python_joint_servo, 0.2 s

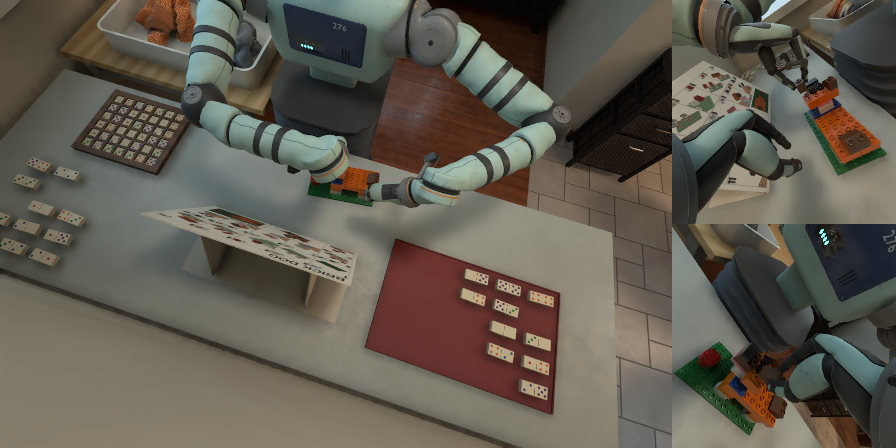R joints 87 11 -64 81 154 -117 -61, 325 111 901, -8 17 -98, -99 -10 7, 4, tips 14 27 104, 14 50 105, 6 38 52. L joints 36 79 -31 121 130 -74 -9, 373 225 876, -25 -7 -97, -29 96 0, 9, tips 13 -24 105, 13 -55 106, 5 -36 62. Torso joints 196. Base. Camera 777 199 1597, -39 -6 -92, -30 95 6
right.servo_j([1.514, 0.183, -1.118, 1.415, 2.689, -2.042, -1.063])
right.gripper.move(0.004)
right.move_thumb(0.014, 0.027, 0.104)
right.move_index(0.014, 0.050, 0.105)
right.move_middle(0.006, 0.038, 0.052)
left.servo_j([0.624, 1.381, -0.536, 2.113, 2.272, -1.290, -0.157])
left.gripper.move(0.009)
left.move_thumb(0.013, -0.024, 0.105)
left.move_index(0.013, -0.055, 0.106)
left.move_middle(0.005, -0.036, 0.062)
torso.move(0.196)
base.move(0.000, 0.000, 0.000)

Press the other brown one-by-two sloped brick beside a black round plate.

right.servo_j([1.498, 0.153, -1.125, 1.391, 2.659, -2.048, -1.093])
right.gripper.move(0.000)
right.move_thumb(0.015, 0.042, 0.099)
right.move_index(0.016, 0.033, 0.099)
left.servo_j([0.626, 1.380, -0.537, 2.113, 2.271, -1.290, -0.155])
left.move_index(0.013, -0.054, 0.105)
